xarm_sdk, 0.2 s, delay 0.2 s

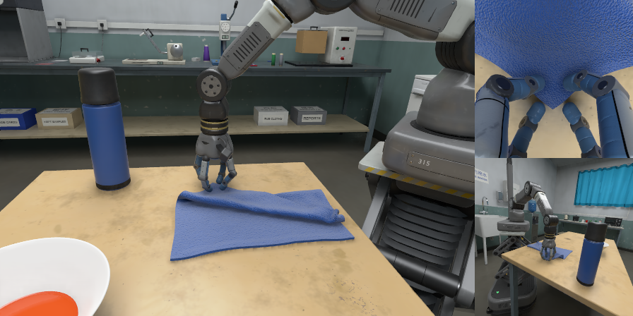R 251 -412 14, 0 -1 -100, 18 -98 1, 30, tips 0 -21 123, 21 0 123, 0 22 123, -22 0 123. Camera 713 -5 337, -74 -55 -39, -60 80 2
arm.set_servo_cartesian([250.9, -411.7, 14.0, 179.4, 0.1, 10.5])
arm.set_gripper_position(200)
arm.move_thumb(0.0, -20.9, 123.0)
arm.move_index(21.2, 0.0, 122.8)
arm.move_middle(0.0, 22.2, 123.1)
arm.move_ring(-21.8, 0.0, 123.4)

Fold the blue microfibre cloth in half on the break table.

arm.set_servo_cartesian([250.0, -411.2, 10.4, 179.4, 0.3, 10.5])
arm.set_gripper_position(142)
arm.move_thumb(0.0, -17.0, 122.8)
arm.move_index(17.2, 0.0, 122.8)
arm.move_middle(0.0, 17.2, 123.0)
arm.move_ring(-15.8, 0.0, 123.4)
